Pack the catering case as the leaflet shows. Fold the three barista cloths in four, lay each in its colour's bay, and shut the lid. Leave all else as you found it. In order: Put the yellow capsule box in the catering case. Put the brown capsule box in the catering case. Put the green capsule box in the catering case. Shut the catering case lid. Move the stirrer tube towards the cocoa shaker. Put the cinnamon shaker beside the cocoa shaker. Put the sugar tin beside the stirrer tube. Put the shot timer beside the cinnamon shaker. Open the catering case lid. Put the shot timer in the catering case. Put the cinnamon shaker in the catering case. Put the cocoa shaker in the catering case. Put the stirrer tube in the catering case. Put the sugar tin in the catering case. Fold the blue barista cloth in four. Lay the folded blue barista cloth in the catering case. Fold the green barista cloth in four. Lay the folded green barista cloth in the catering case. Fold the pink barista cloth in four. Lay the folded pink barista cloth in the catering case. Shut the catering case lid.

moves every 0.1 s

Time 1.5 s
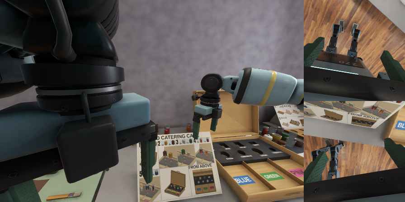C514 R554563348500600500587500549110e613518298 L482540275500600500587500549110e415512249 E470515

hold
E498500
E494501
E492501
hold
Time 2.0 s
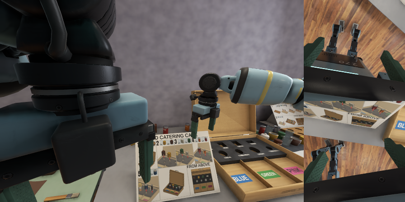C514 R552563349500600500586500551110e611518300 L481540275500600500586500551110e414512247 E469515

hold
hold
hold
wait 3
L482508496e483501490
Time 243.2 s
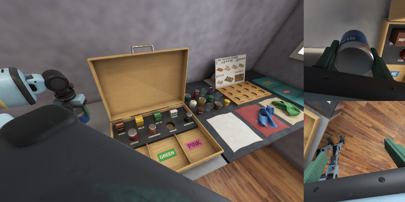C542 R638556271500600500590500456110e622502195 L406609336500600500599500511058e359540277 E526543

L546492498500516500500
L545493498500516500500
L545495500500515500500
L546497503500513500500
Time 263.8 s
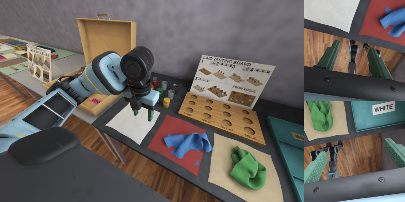C542 R628552250500600500590500457110e619505174 L489583315500600500590500456055e420562327 E526543

E474511
L500501500 E444525
E418536
E410540
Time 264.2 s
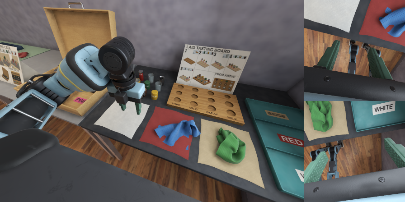C547 R622550275500600500597500474110e628504199 L473582313500600500597500474055e403560312 E515548

E426533
hold
hold
hold
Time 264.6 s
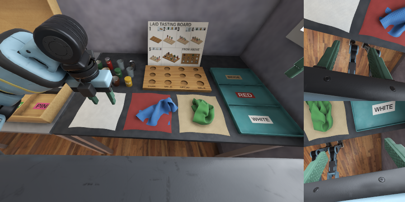C554 R607548306500600500600500499110e632502234 L453580305500600500600500499055e386558287 E500554

hold
hold
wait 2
E495497
E479487
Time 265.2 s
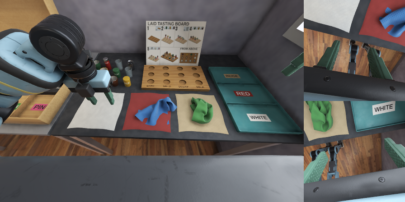C553 R605548308500600500600500501110e632502236 L452580305500600500600500501055e385558285 E499554

E452471
E420451
E390433
E367419
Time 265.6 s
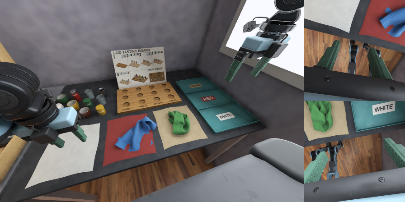C541 R572552338500600500593500536110e622506280 L430584282500600500594500535055e374562240 E479542

E352409
E346406
E351409
E365417
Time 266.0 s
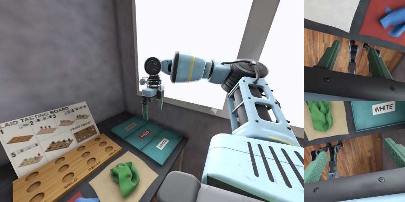C521 R500560360500600500558500581110e574513338 L412592234500600500559500581055e388570168 E446521

E388431
E418450
E452471
hold
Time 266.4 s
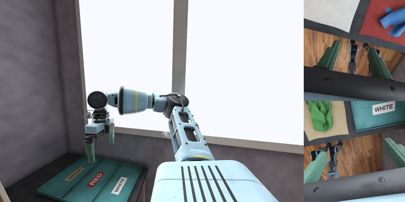C506 R445566350500600500520500598110e521519360 L417597199500600500520500598055e422576129 E421506

hold
hold
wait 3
E501500
E510500
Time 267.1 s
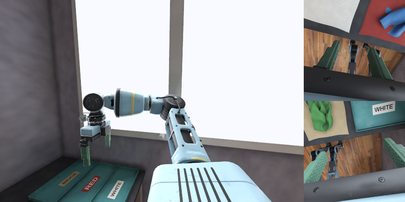C505 R444566349500600500518500598110e520519361 L418598198500600500519500598055e424576128 E421506

E526500
E548500
E572500
E595500
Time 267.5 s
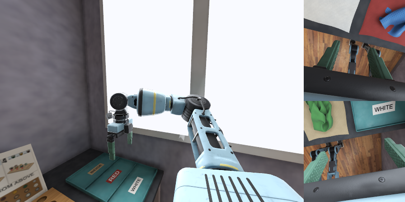C505 R465566356500600500535500594110e542519355 L414598212500600500535500594055e408576142 E430506

E617500
E636500
E651500
E664500
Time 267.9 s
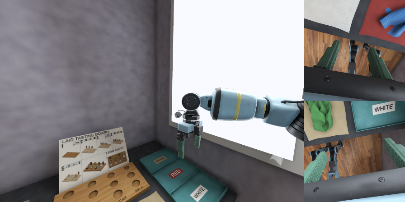C505 R549566350500600500584500554110e610519302 L421598266500600500585500553055e374576214 E468506

E673500
E679500
E681500
E679500
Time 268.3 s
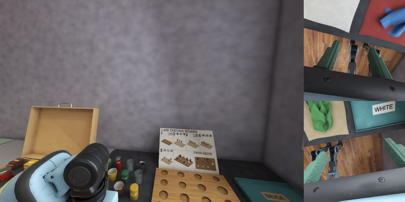C505 R620566278500600500598500478110e629519202 L470598309500600500598500478055e400576305 E512506

E674500
E664499
E651499
E634500
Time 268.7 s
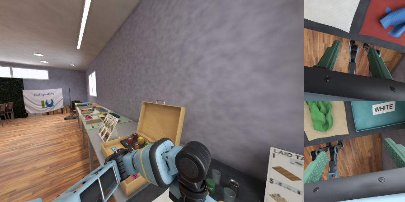C505 R622566185500600500560500420110e579519122 L529598307500600500559500420055e474576350 E553506

E615500
E594500
E570500
E545500
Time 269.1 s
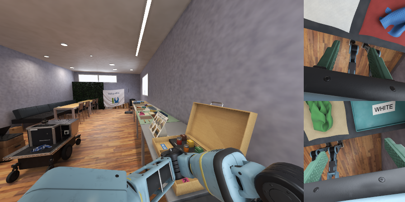C505 R595566140500600500523500403110e531519098 L558598289500600500523500403055e524576350 E576506

hold
hold
hold
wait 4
E494504
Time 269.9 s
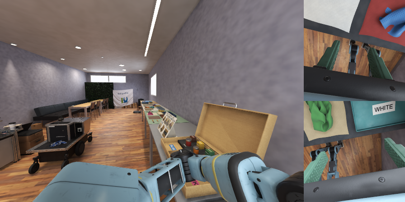C505 R590566135500600500518500402110e524519097 L561598285500600500518500402055e530576348 E580506

E475514
E446529
E414546
E385562
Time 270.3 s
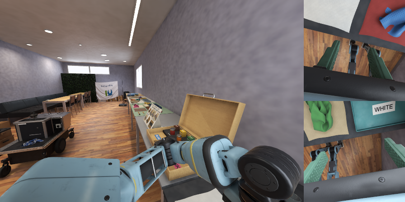C509 R602564148500600500531500405110e542518101 L553596293500600500531500405055e514574351 E572510

E363574
E349581
E346583
E353580
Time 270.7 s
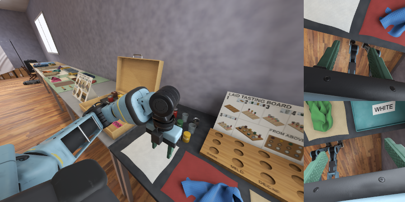C530 R629556232500600500584500446110e611510158 L499588314500600500584500445055e433566335 E533531

E369571
E394557
E425540
E458523
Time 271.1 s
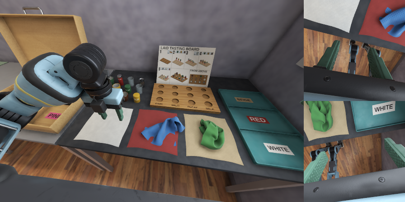C546 R611551298500600500600500493110e632504224 L458582306500600500600500493055e389560292 E504547

hold
hold
hold
hold
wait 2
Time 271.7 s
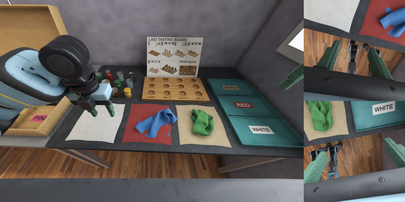C548 R606550306500600500600500500110e632503233 L453582304500600500600500499055e386560285 E500549

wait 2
R502501499500500501500
R505503498
R508505497501500502500e504505493
R509506495501500502500e504505491
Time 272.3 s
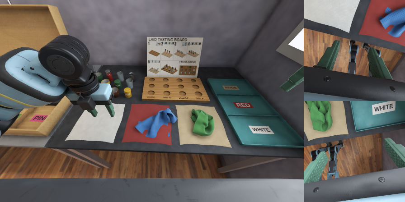C548 R608551305498600501600502500110e633505231 L453582304500600500600500499055e386560285 E500549

R510508494501500503500e506508490
R511510494501500503500e507512490
R512512494501499504500e508514489
R512515493501498505500e509517489
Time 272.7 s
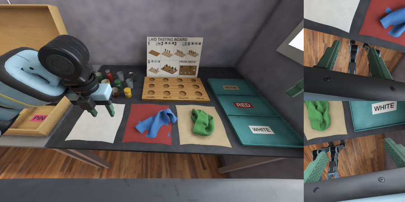C548 R613555302493600502600507500110e636510227 L453582304500600500600500499055e386560285 E500549

R511517493501498505500e509518489
R508520494501497505500e509521490
R505522495501496506500e508524491
R502525496501495507500e508526493
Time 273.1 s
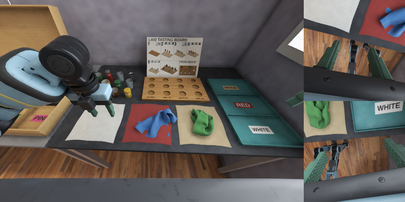C548 R617564299484599503599515505110e640519222 L453582304500600500600500499055e386560285 E500549

R498527497502493507500e508528495
R494527499502492508500e507528498
R488529501502491508500e505531502
R483529504502489508500e504531506
